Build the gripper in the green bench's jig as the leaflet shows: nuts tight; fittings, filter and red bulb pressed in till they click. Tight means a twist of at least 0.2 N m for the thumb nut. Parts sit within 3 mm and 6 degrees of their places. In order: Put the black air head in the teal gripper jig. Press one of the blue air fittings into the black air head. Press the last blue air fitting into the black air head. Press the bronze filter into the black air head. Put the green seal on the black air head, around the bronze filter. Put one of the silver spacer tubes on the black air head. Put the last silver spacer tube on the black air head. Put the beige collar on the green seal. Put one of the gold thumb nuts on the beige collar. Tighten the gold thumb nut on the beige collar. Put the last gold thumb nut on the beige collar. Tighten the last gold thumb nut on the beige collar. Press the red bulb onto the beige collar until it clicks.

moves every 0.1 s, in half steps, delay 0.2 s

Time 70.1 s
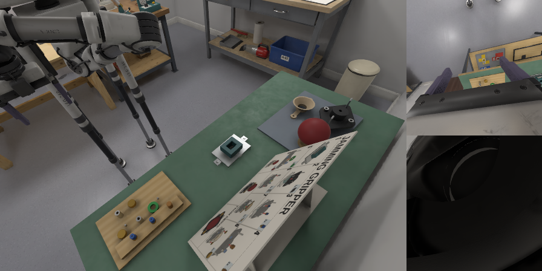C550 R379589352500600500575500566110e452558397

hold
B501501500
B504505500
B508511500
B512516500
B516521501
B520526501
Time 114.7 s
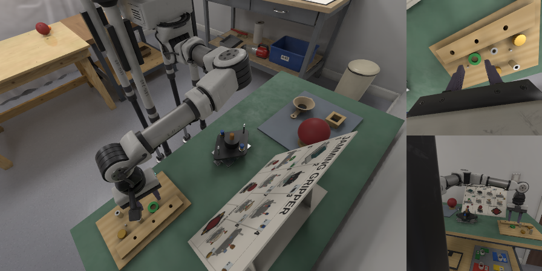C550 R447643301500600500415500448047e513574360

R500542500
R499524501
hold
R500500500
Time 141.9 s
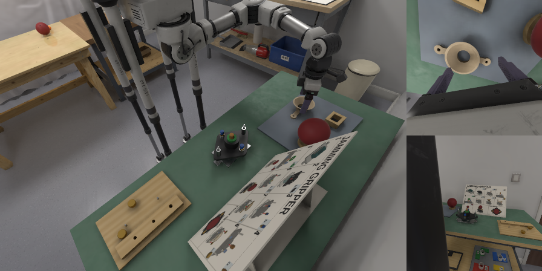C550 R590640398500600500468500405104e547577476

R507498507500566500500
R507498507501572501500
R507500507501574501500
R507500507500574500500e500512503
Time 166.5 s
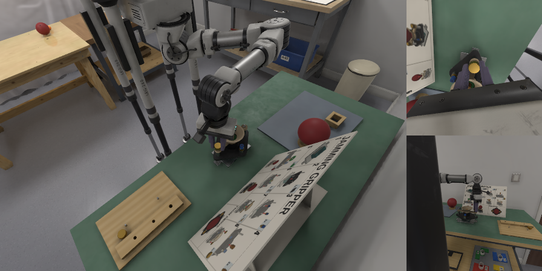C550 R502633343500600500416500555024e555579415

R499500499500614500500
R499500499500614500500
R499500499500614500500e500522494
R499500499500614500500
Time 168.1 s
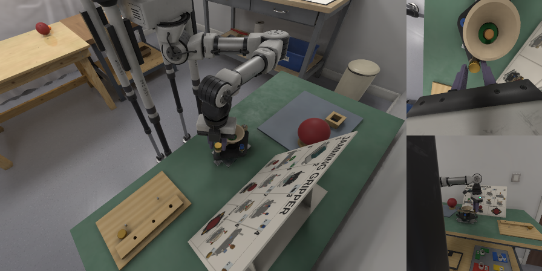C550 R502633343500600500597500477038e555587414

hold
hold
R500478500
R500460500500494500500
R500468500500454500500
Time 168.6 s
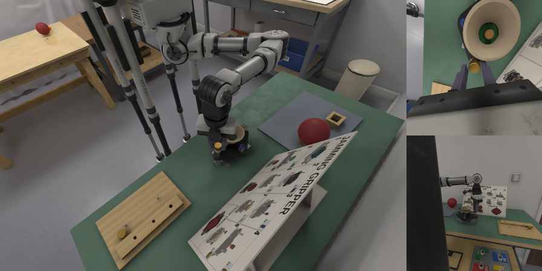C550 R502633343500600500597500477031e555586414

R500488500500412500500
R500498500500390500500
R500500500500386500500
R500500500500386500500
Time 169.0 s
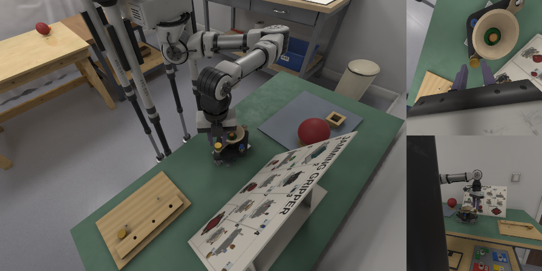C550 R502627343500600500598500519031e555581414

R500500500499386499500
R501500501499386499500
R500500500499386501500
R500500500499386501500
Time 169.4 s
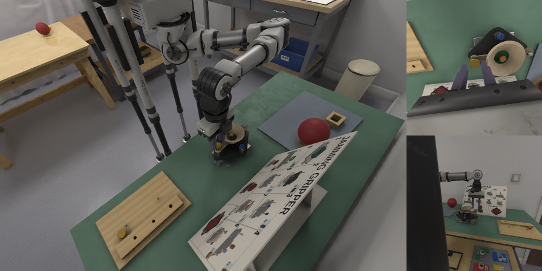C550 R502627343500600500552500585031e554575415

R500502500500386500500
R500504500500386500500
R500506500500386500500
R500500500499386499500
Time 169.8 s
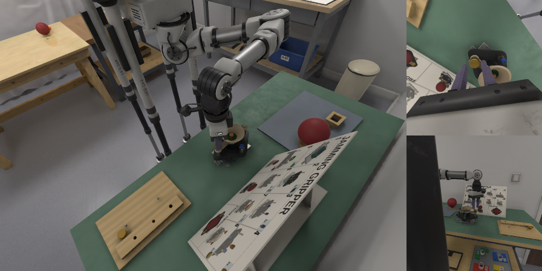C550 R502628343500600500472500596031e553569416

R500494500499386499500
R500494500497386500500
R500498500499386501500e494480506
R500500500500386500500e499494501
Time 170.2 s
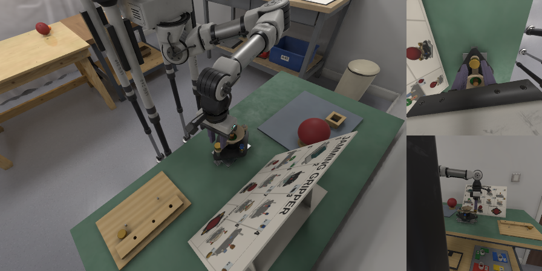C550 R502627343500600500410500544031e551562417

R500500500500386500500e500500500
R500500500499386499500e503508500
R500500500499386499500
R500500500500386500500e500500500
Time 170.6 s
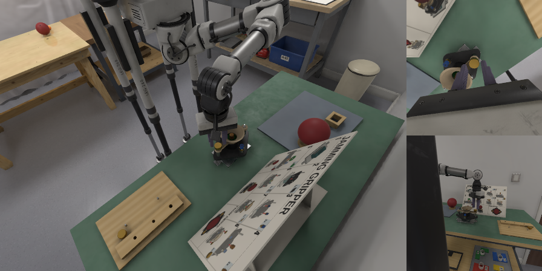C550 R502627343500600500407500463031e551562417

R500500500499386501500e501504501
R500500500499386501500
R500500500500386500500e501502499
R500500500500386500500e501506499
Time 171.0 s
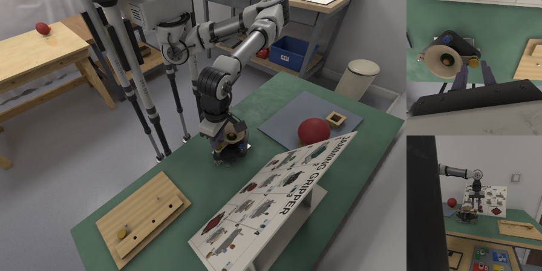C550 R502627343500600500465500406031e551561418

R500504500500392500500
R501522501500432500500
R500536500500474500483
R500530500500496500500
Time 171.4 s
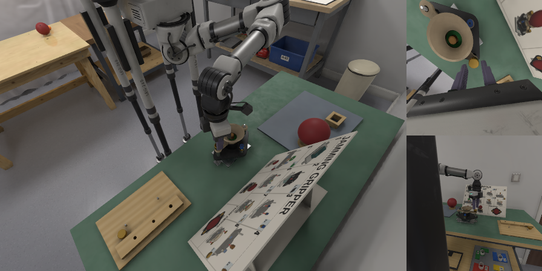C550 R502628343500600500541500409031e551560417

R500512500
hold
R500500500500508500500
R500502500500546500500
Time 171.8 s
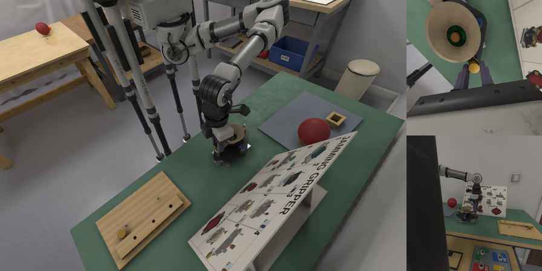C550 R502633343500600500545500411024e551561417

R500502500500588500500e508530497
R500502500500610500500
R500502500500614500500
R500502500500616500500
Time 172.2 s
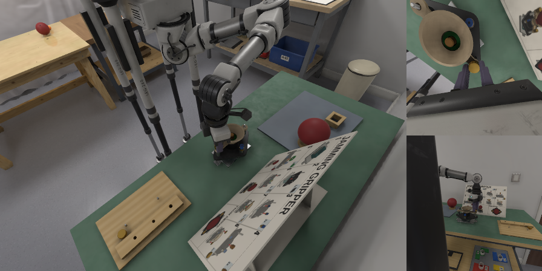C550 R502633343500600500505500400023e552566417

R499502499500616500500e507534496
R499502499501614499500
R499502499500614500500
R500502500500616500500
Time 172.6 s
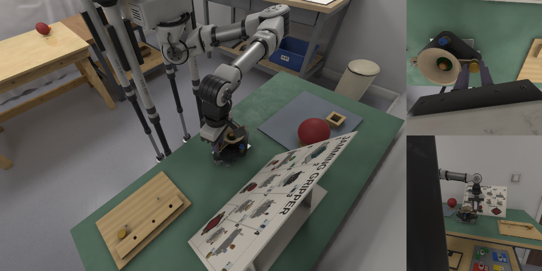C550 R502633343500600500429500430023e553572416

R500502500500616500500
R500502500500614500500e503532494
R499502499500614500500
R499502499500614500500
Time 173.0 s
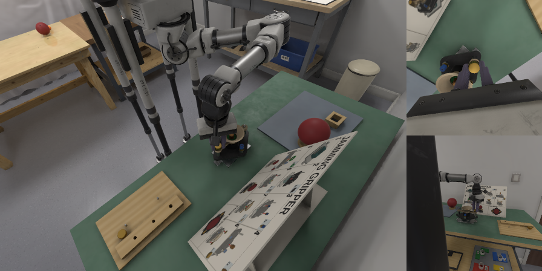C550 R502633343500600500400500506023e554577415

R500502500500614500500
R500502500500614500500
R500502500500614500500
R499502499500614500500e500522494
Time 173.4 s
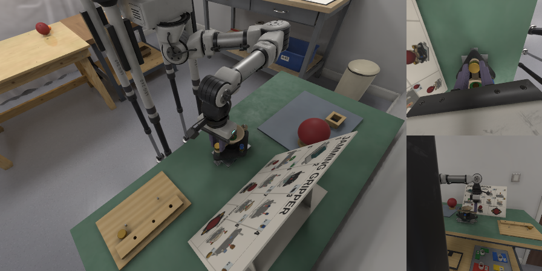C550 R502633343500600500437500577023e555581415

R499502499500614500500
R499502499500614500500
R500502500500616500500
R500502500500616500500
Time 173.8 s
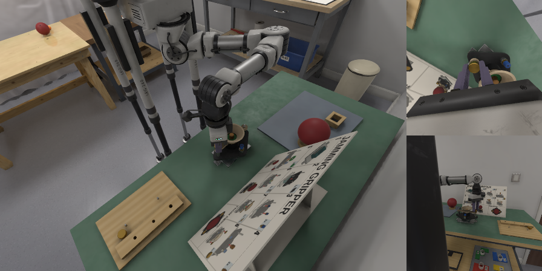C550 R502633343500600500514500599023e555584414

R499502499500614500500e501520499
R499502499500614500500
R499502499500614500500
R500502500500614500500e500488503
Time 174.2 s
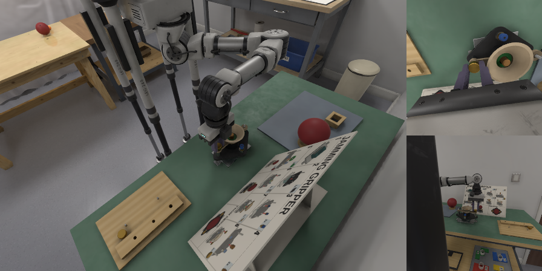C550 R502633343500600500583500556023e555588413

R500502500500606500515e502478507
R500502500500568500508
R500502500500526500500
hold
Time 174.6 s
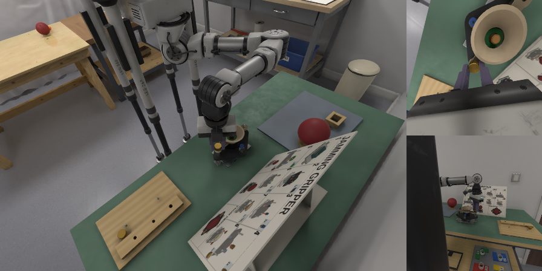C550 R502633343500600500598500482023e555585414

R500502500500500500500
hold
hold
hold
R500478500
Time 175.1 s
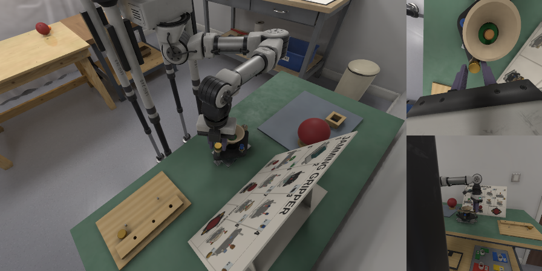C550 R502633343500600500597500477031e555586414

R500458500500492500500
R500466500500454500500
R500488500500412500500
R500500500499390499500
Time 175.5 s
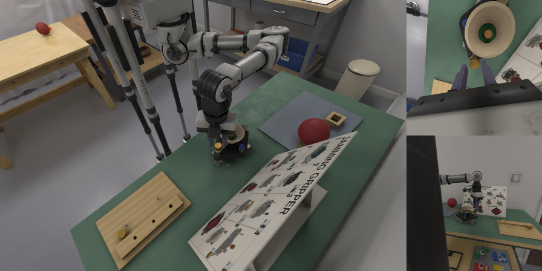C550 R502628343500600500599500490031e555582414

R500500500499386499500
R500500500500386500500
R500500500499386501500
R500500500499386501500
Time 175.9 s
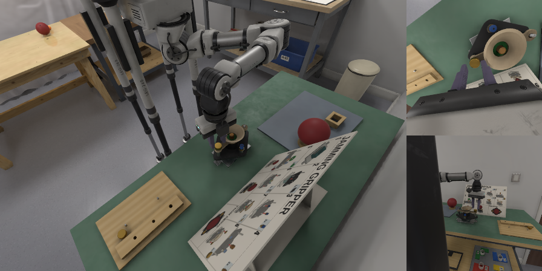C550 R502628343500600500576500565031e554577415

R501500501500386500500
R500500500500386500500
R500500500499386499500
R500504500500386500500
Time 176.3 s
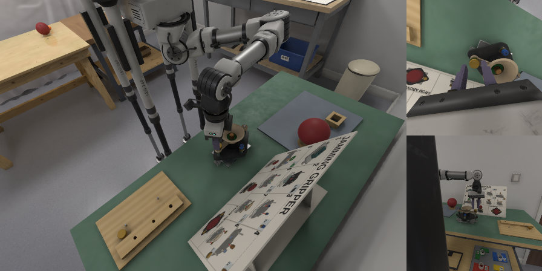C550 R502628343500600500503500600031e553571416

R500506500499386501500
R500502500497386500500
R500496500499386499500
R500494500500386500500e492470503
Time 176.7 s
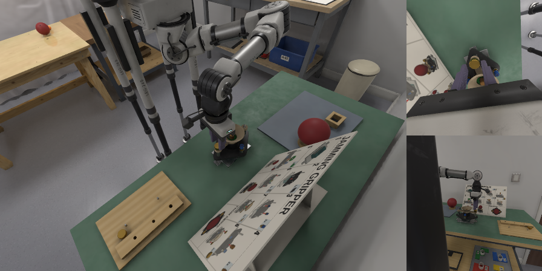C550 R502628343500600500428500569031e552565417

R500496500500386500500e500498500
R500500500499386501500
R500500500499386501500e500504500
R500500500499386499500e501504501
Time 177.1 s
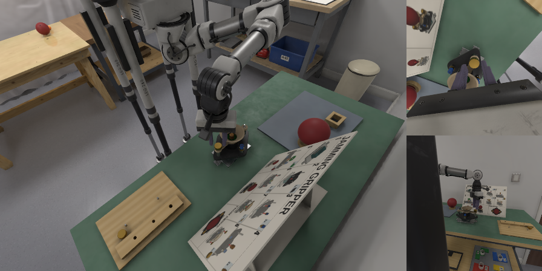C550 R502628343500600500400500493031e551561417

R500500500500386500500
R500500500500386500500e501504499
R500500500500384500500e501504499
R500502500499386499500e497492500
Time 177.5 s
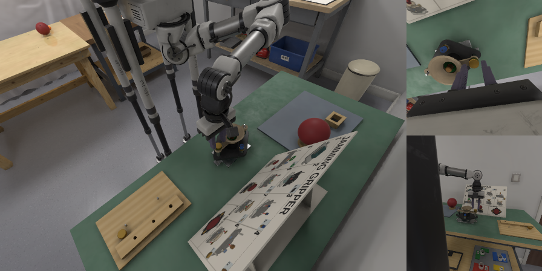C550 R502628343500600500438500422031e551561417

R500500500499386499500e500500500
R500498500500386500500
R500504500500394500500e494484500
R500522500500432500500
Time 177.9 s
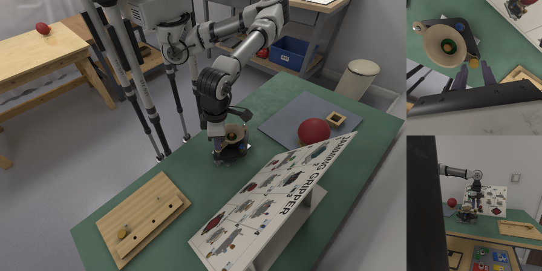C550 R502628343500600500516500401031e551561417

R499538501500474500483
R500528500
R500510500
R500500500
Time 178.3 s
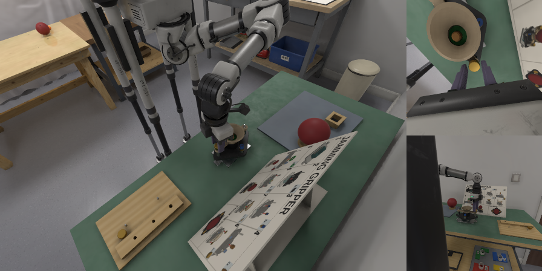C550 R502633343500600500545500411031e551561417

hold
hold
R500500500500508500500
R500502500500546500500
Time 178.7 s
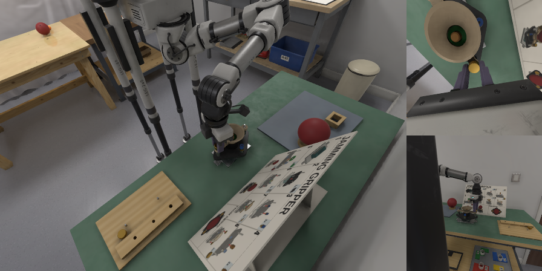C550 R502633343500600500545500411024e551561417

R500502500500588500500
R500502500500610500500
R501502499501614501500e511534500
R501502499501614501500
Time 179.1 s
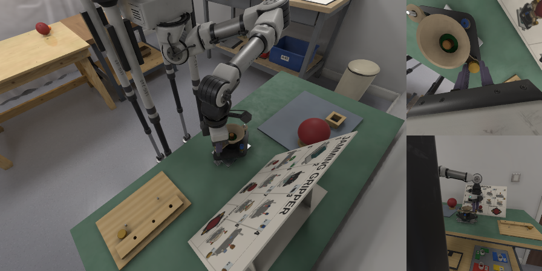C550 R502633343500600500494500400024e552565416

R500502500500614500500
R500502500500614500500e506530497
R500502500500614500500
R499502499500614500500
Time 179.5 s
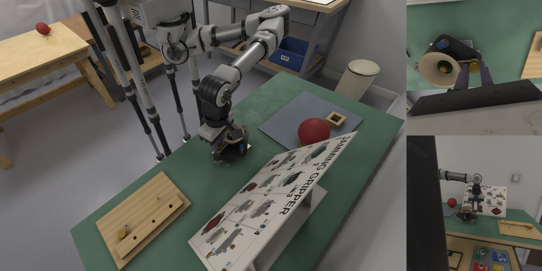C550 R502633343500600500422500437024e553571416

R499502499500614500500
R499502499501616499500e503530491
R499502499501616501500
R499502499501614501500
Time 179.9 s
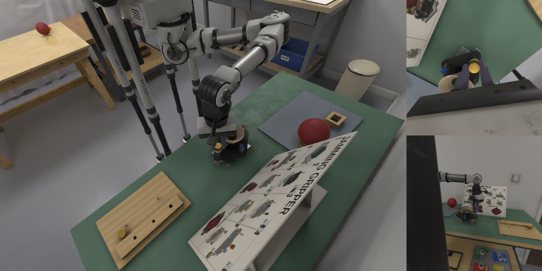C550 R502633343500600500401500516024e554576415

R500502500501614501500
R500502500500614500500
R500502500500614500500
R499502499500614500500
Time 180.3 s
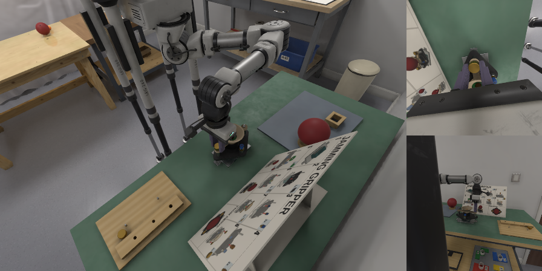C550 R502633343500600500445500584024e555580415

R499502499500614500500e500524494
R499502499500614500500
R500502500500614500500
R499502501500614500500
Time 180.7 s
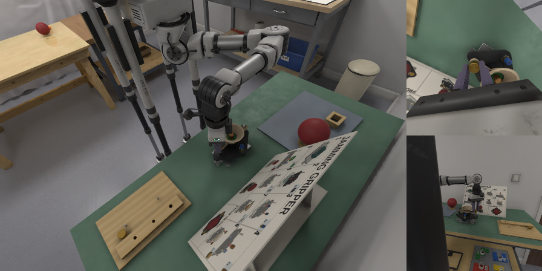C550 R502633343500600500524500597024e555584414

R497502500500616500500
R497502500501616501500
R499502499501614501500e501522499
R500502500501614501500
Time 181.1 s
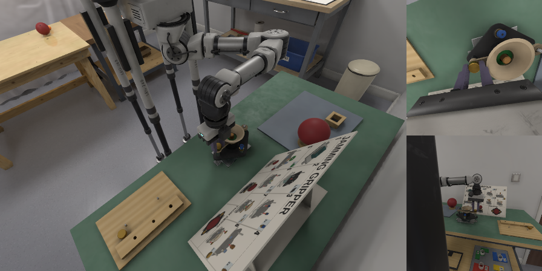C550 R502633343500600500588500547024e555587414

R500502500500606500515
R500502500500568500507
R500502500500526500500
hold
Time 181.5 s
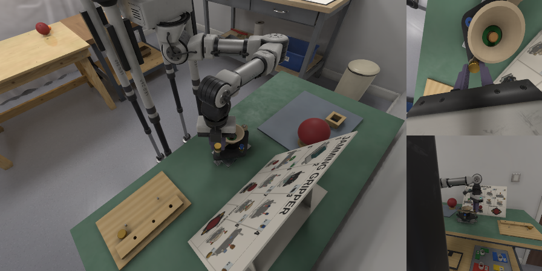C550 R502634343500600500598500479033e555589413

R500500500500500500500
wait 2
R500478500e500470503
R500460500500492500500e499444504
R500466500500454500500e499446507
